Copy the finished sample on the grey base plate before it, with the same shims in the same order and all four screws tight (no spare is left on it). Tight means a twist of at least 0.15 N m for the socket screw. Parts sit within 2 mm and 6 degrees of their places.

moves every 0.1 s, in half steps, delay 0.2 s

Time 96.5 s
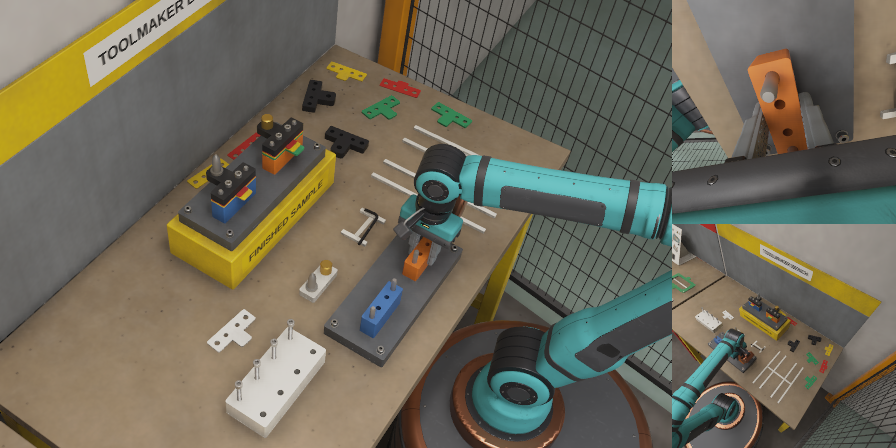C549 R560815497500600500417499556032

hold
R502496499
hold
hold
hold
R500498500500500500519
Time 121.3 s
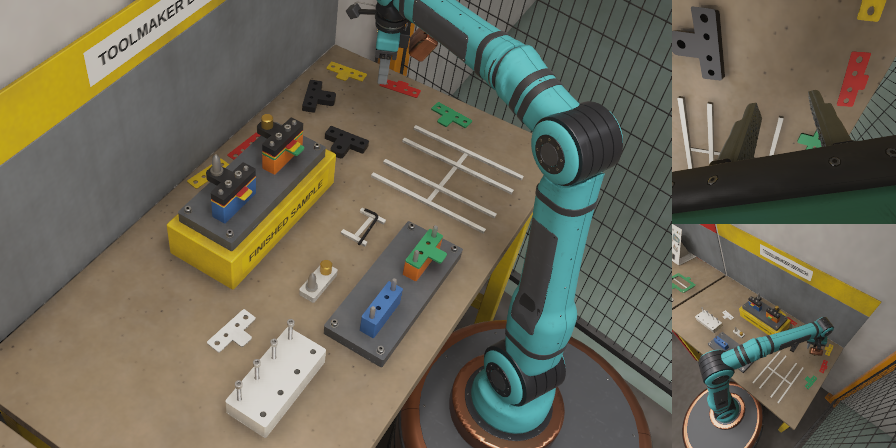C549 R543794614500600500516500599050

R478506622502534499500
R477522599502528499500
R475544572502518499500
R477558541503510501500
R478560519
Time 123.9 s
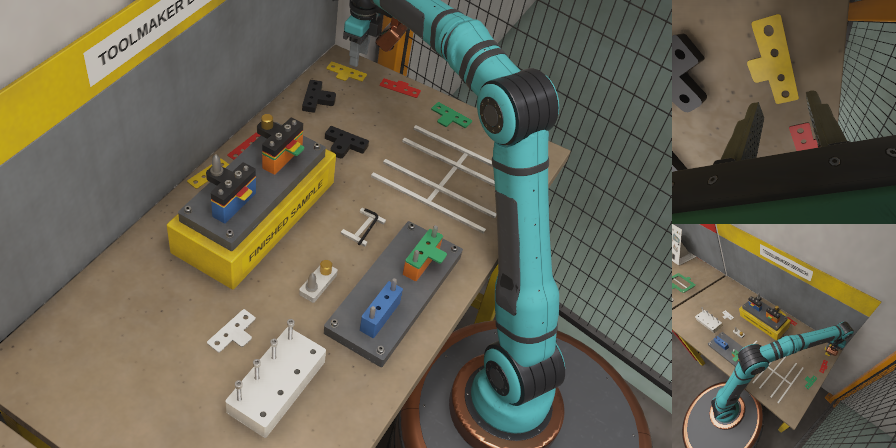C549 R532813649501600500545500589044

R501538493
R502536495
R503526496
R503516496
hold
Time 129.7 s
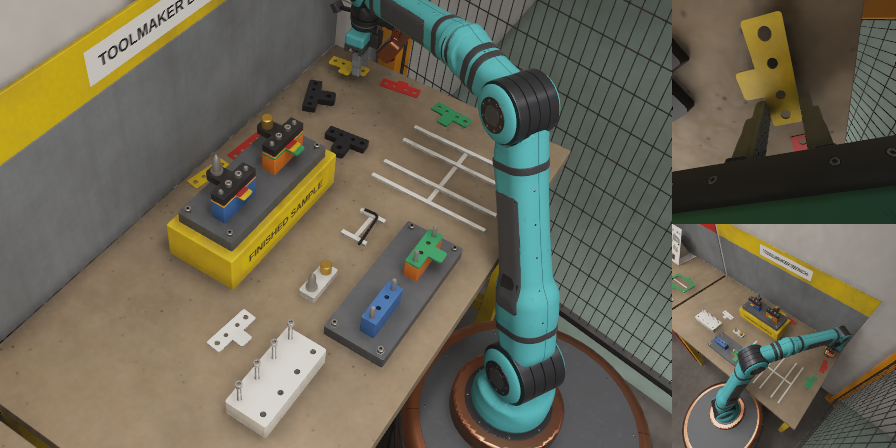C549 R533820647500600499545500589031

hold
hold
R503486496
R505474493
R512456489
R519442484
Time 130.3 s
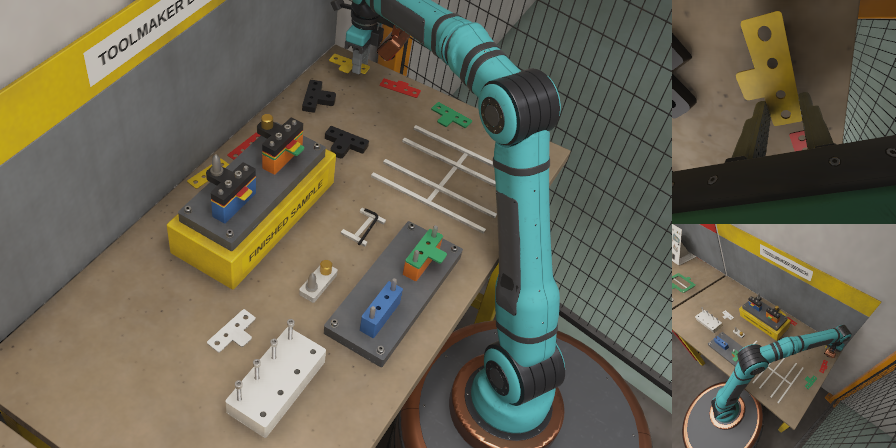C549 R534818648500600499545501589031

R528422477
R536406468
R538402451500494500500
R535410433500488500500
R526440409500478500500
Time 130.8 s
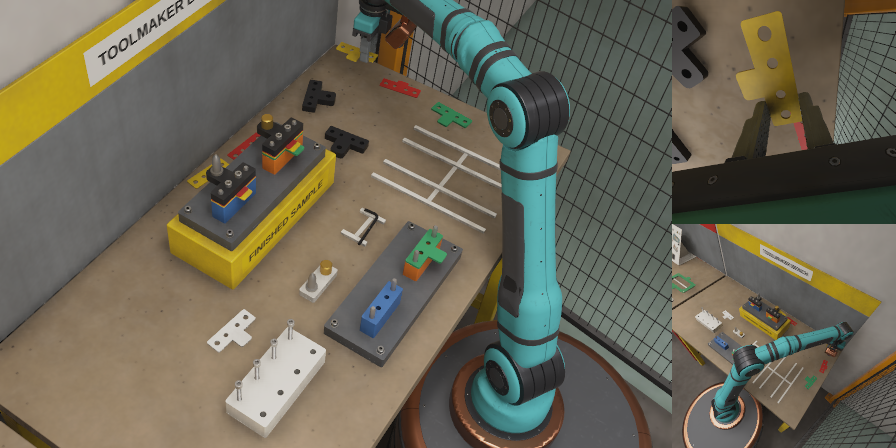C549 R538805644500600499545500589031

R520468391500470500500
R520488383500466500500
R520494382500464500500
R522496382500464500500
R522498381500464500500
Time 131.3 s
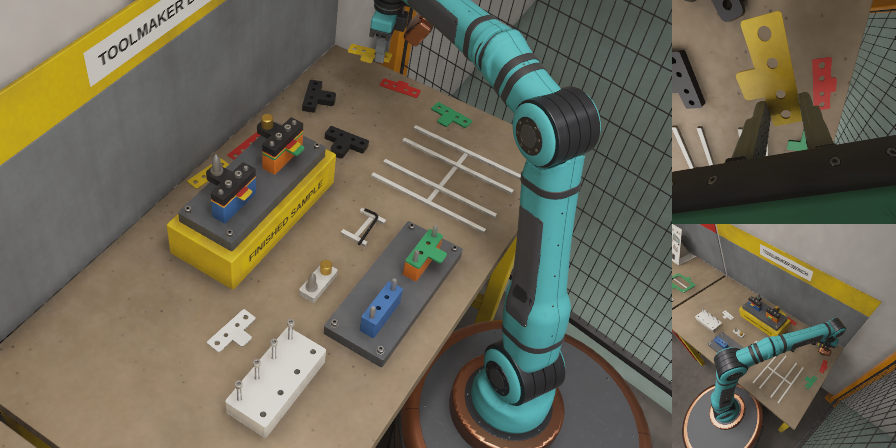C549 R544793625500600500529500596031

R522500378500464500500
R520500376500464500500
R519500378500464500500
R520498380500464502500
R521498381500464502500
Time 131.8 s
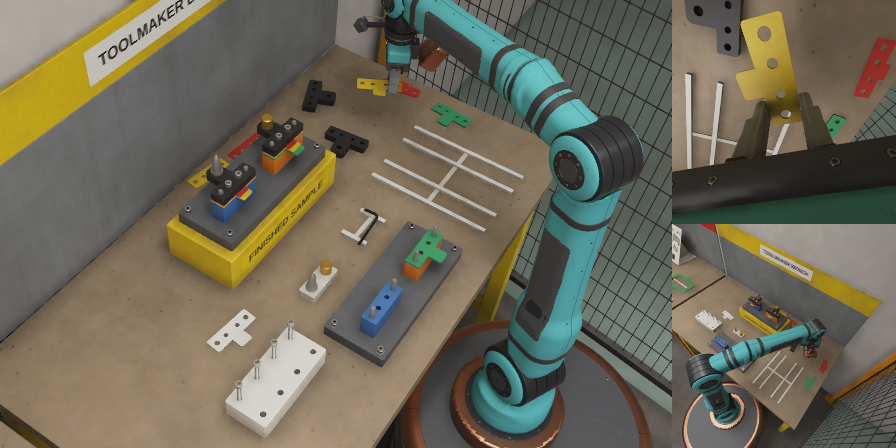C549 R548794598501600500502500600031

R521498379498464500500
R519498377498464500500
R516496375498464500500
R517494374500464500500
R519496373500464500500
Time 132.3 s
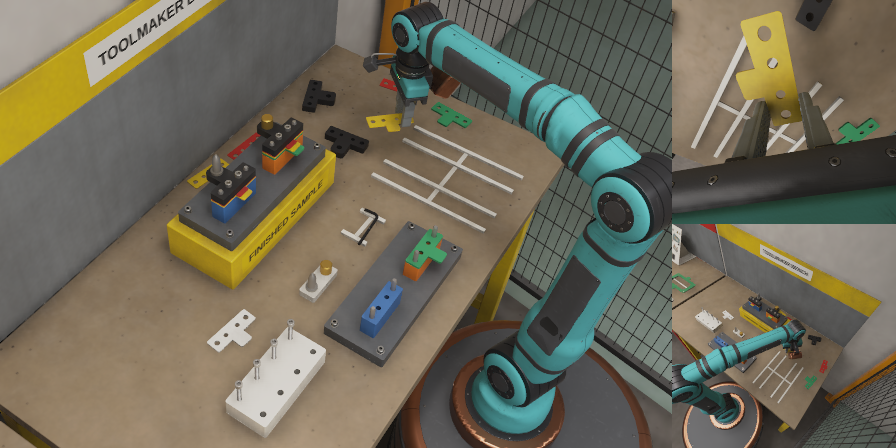C549 R553794572500600500474500597031

R519496376499464502500
R519494377499464502500
R520494377499464502500
R520496379499464502500
R519496380497462501500
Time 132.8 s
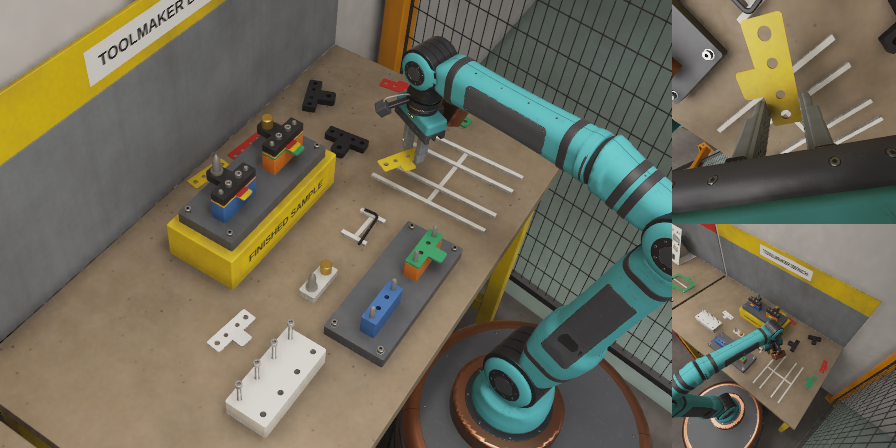C549 R556794544500600501448499586031

R517494382497464500500
R516492390497466500500
R517494399499470501500
R515498410499472501500
R514502423498478501500
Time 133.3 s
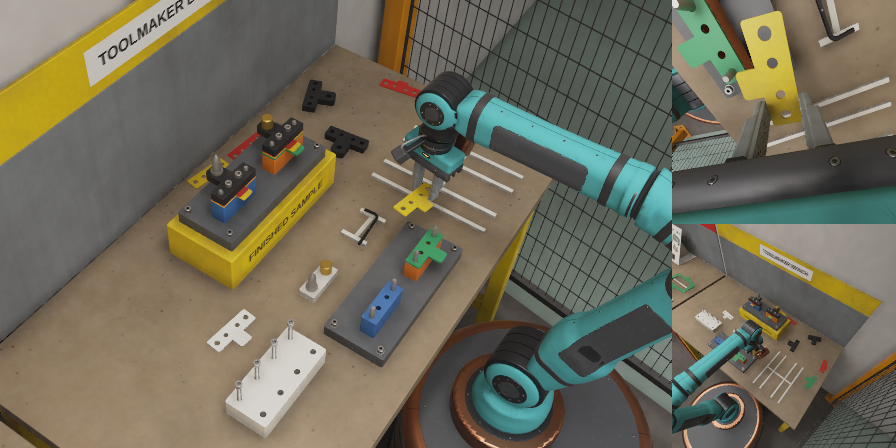C549 R560793518500600501427499568031

R508512445498484501500
R504522468
R500526486499496498500
R498522494
hold
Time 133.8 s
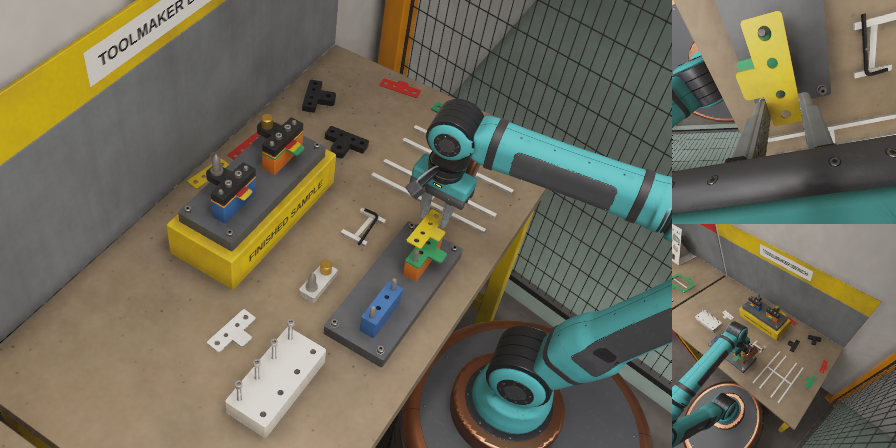C549 R563795503499600501417499556031

hold
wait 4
R501500502
hold
hold
hold
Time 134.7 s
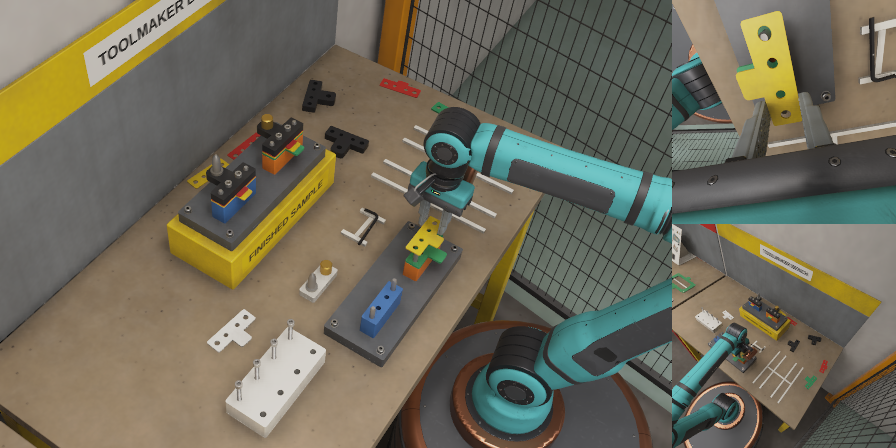C549 R563798502500600501417500555031

R503502501
R504504502
R507504503
R507504503
hold
hold
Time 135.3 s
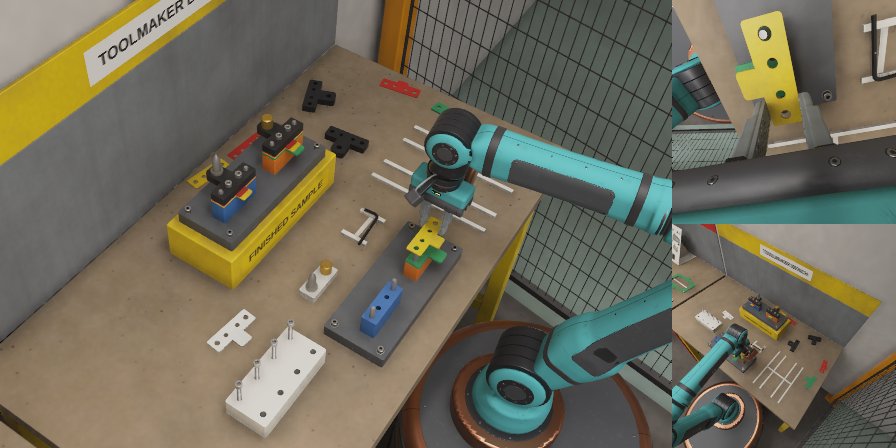C549 R563799503500600500417500555031

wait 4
R502502499
R502506499
R502508499
R502508499
R502508499
